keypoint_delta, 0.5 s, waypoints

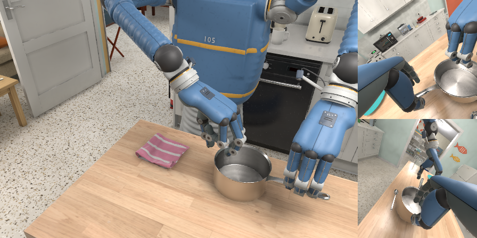R 136 607 747, 12 99 -7, 82 -13 -56, 44, tips 26 40 198, 42 110 199, 11 111 199, -19 65 106. L 340 604 608, 0 100 0, 56 0 83, 60, tips 27 -32 198, 37 -117 200, 7 -118 199, -22 -119 194. Camera 737, 0 57 82, 100 -1 0

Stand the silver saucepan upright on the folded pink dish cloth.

R499530501507499492492500503t500505500i500496500m500494500r500500500 L501528499495499493506500510t500494500i500507500m500506500r500506500
